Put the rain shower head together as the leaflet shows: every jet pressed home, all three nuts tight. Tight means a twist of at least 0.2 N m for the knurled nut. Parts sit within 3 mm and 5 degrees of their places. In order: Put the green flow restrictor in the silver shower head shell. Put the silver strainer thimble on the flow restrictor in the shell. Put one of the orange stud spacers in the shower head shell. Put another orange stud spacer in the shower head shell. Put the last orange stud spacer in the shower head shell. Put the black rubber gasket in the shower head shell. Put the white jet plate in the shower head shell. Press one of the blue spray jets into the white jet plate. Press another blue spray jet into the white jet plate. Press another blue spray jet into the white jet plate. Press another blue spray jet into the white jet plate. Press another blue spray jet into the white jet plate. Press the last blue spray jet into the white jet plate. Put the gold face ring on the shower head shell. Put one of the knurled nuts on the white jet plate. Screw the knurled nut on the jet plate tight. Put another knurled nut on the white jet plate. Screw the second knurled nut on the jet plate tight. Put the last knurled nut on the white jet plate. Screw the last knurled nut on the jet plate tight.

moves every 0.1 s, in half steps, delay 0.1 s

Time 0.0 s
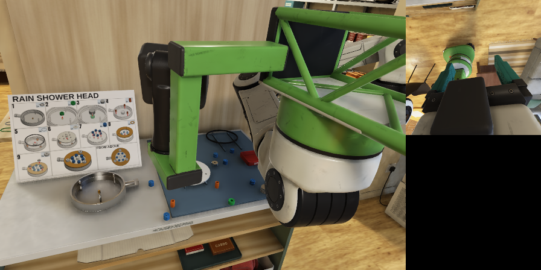C528 R606574394500600500590500544094e539553426

hold
R500496500
R500484500e500486500
R500470500e500470500
R502458499e500458500
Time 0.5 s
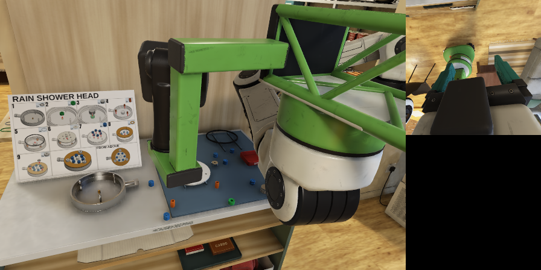C528 R606571395500600500590500544094e539549426

R502452499e500454500
R499450498e502454499
R500458500e500460500
R500462500e500464500
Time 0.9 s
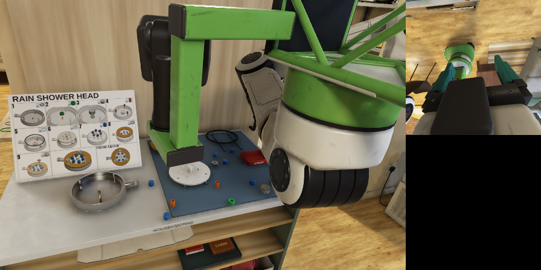C528 R606561394500600500590500544094e539540426

R500468500e500468500
R500468500e500468500
R500464500e500466500
R500464500e500466500
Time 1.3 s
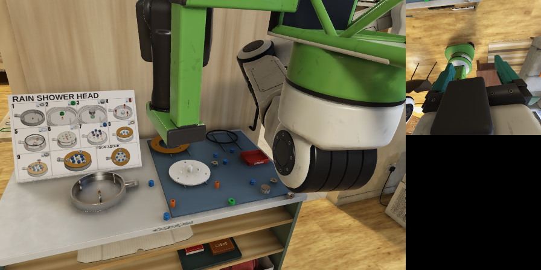C528 R606553394500600500590500544094e539533426

R500466500e500466500
R500466500e500464500
R500464500e500462500
R500466500e498464501
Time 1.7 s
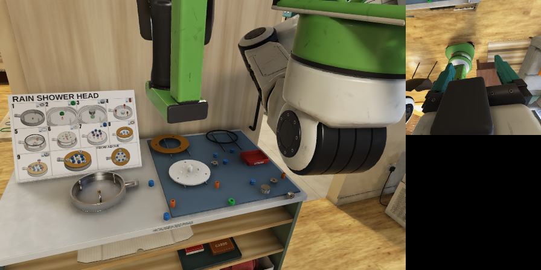C528 R606547394500600500590500544094e539527426

R502474499e498470501
hold
R499498498
hold
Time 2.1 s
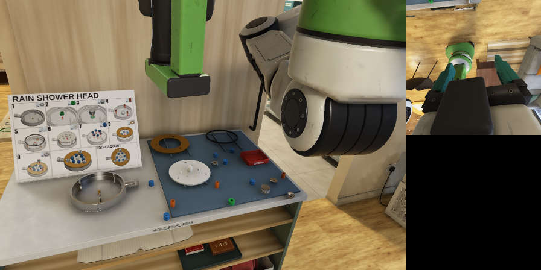C528 R606543394500600500590500544094e539521426

hold
hold
hold
B504501500
B512502500
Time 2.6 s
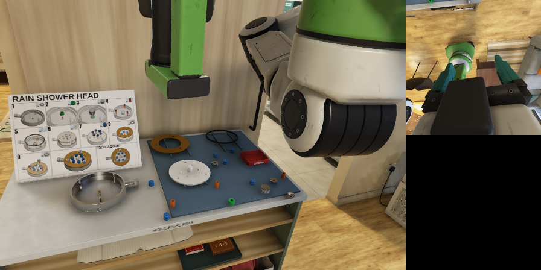C528 R606543394500600500590500544094e539521427

B519503500
B525504500
B529505500
B532506500
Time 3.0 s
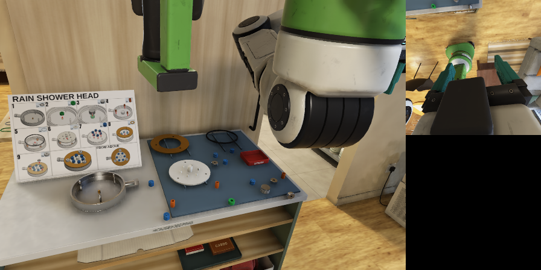C528 R600543402500600500590500544094e532521436

B533506500
R500498500 B532505500
B529505500
B523504500
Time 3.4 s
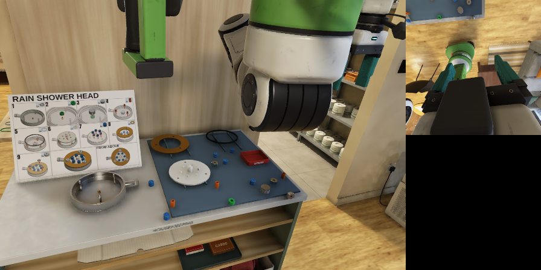C528 R592543414500600500590500544094e524521447

B516503500
B508502500
hold
hold
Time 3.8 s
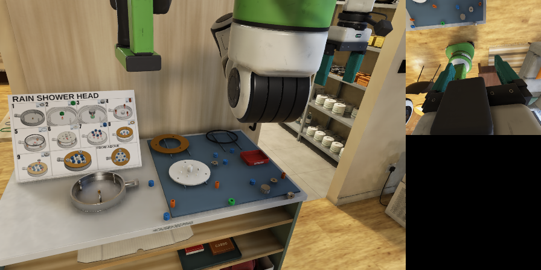C528 R588543419500600500590500544094e522521450

hold
hold
hold
R486522499500500500460e468494496
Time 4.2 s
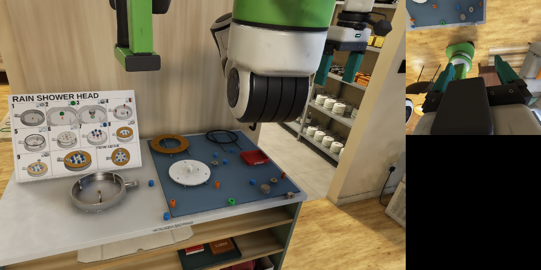C528 R588543419500600500590500544094e522521450

R469548501500500500460e433486490
R454568503500500500460e410482483
R449578502e404476475
R445584500500500500460e408492474
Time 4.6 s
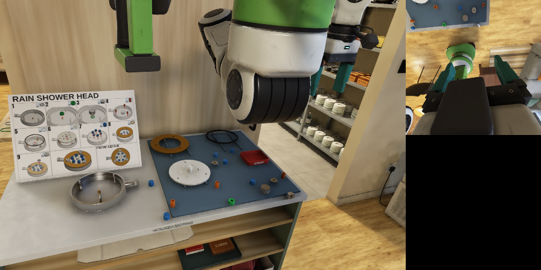C528 R583552419500600500590500544089e510519448

R443586502499500498460e418528476
R445586500499500498467
R445586500
R445586500
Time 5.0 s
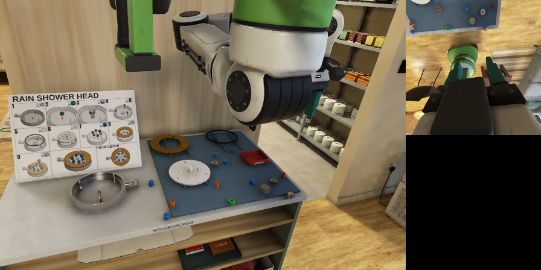C528 R569573419500600500590500544048e489527442

R443586502
R443586502
R443586502
R443586502e434546443
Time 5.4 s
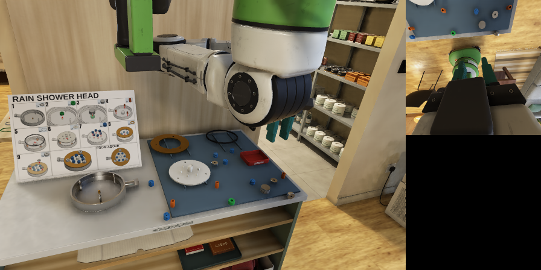C528 R557591419500600500590500544038e474541432

R445586500e437538440
R445586500
R443588502
R446588502
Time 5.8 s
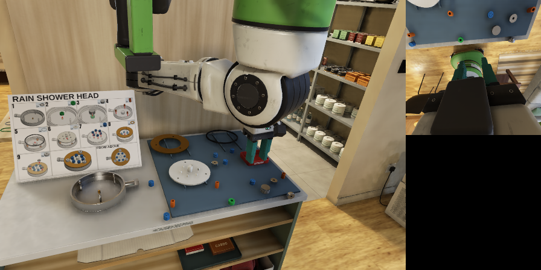C528 R545610419500600500590500544038e461550418

R453590501e462544435
R463588500e475546444
R473584500e487538461
R484570500
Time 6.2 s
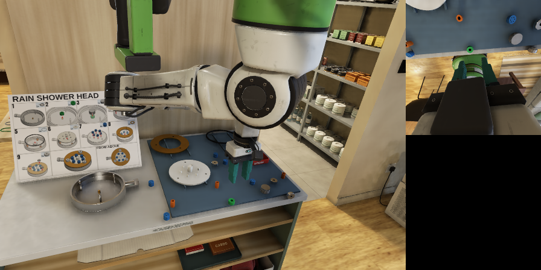C528 R536630420500600500590500544038e455559406

R493552501
R497528500
hold
hold
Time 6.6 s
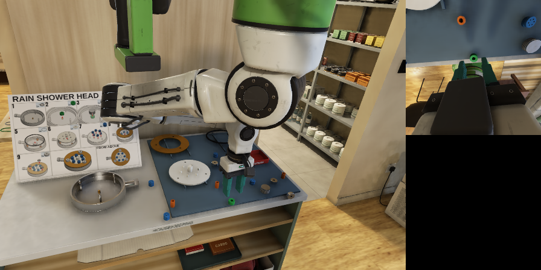C528 R534639420500600500590500544038e455562404

hold
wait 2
R501498502
hold
hold
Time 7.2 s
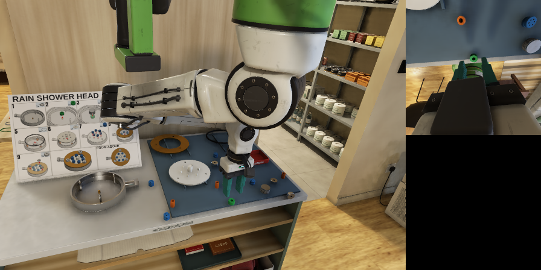C528 R535639420500600500590500544038e455562404

hold
R502518496
R503538492
R502542493
R502534499
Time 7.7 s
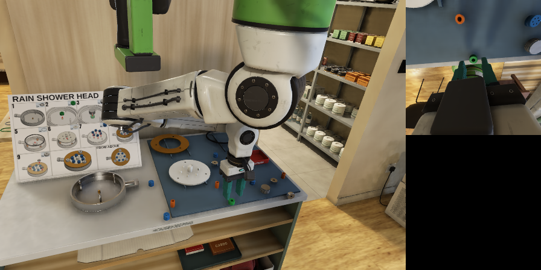C528 R535643419500600500590500544038e456564404

R500520500
hold
hold
hold
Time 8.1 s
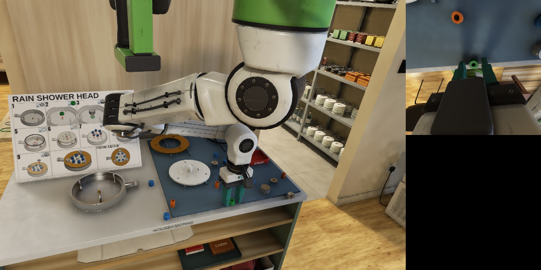C528 R535648419500600500590500544038e456567403

Re501510492
Re499534469
Re501554449
Re507562441
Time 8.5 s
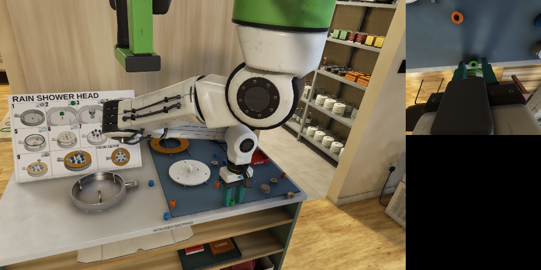C528 R535648419500600500590500544038e456573397

Re513562441
Re517560443
Re519556446
hold
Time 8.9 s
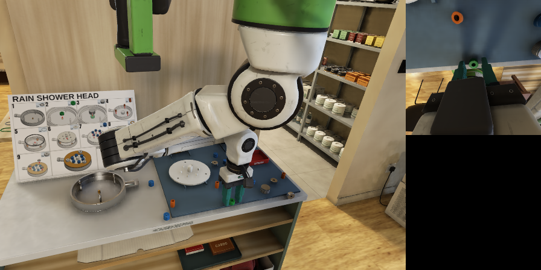C528 R535648419500600500590500544038e459586385

hold
hold
hold
R500500500500500500478
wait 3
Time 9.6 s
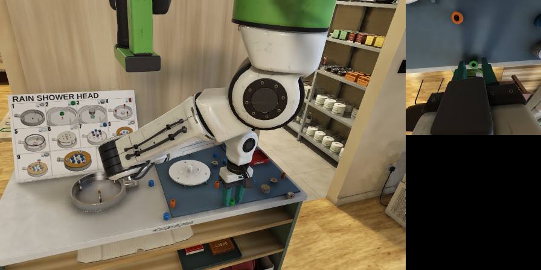C528 R535648419500600500590500544038e460587384

hold
hold
hold
hold
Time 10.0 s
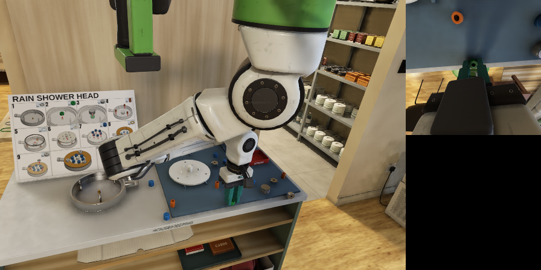C528 R535648419500600500590500544020e460587384

R500486500
R499458498
R484438500
R456434501
